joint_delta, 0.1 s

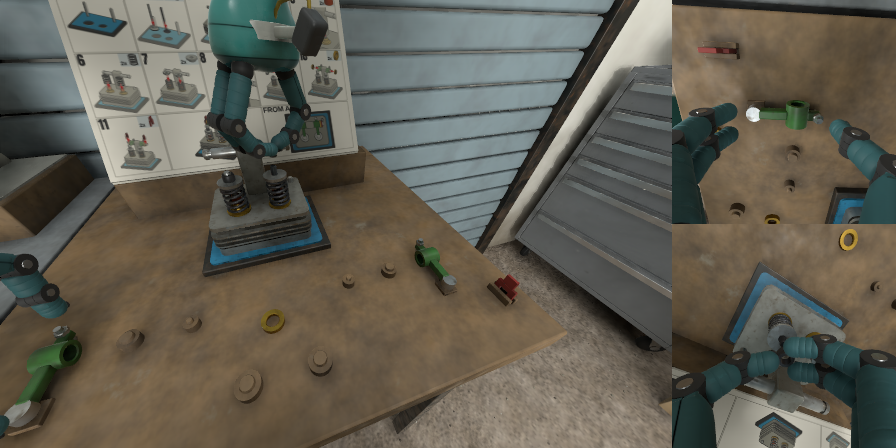R joints 87 35 -69 86 89 -87 -57, 475 -27 139, -3 8 -100, -57 82 8, 4, tips 0 -12 129, 12 8 130, -12 10 131. L joints 61 66 -67 127 73 -83 -106, 336 211 47, 0 0 -100, 100 1 0, 81, tips 0 50 146, 12 -48 146, -12 -49 146. Torso joints 485. Base. Head -17 40. Camera 189 -25 251, 73 -23 -64, -29 -96 0

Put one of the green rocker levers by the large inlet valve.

R489495496494494507495496t500504498i500499500m500494496 L487489489490478510500499t500500500i500500500m500500500 B500500500 E501500
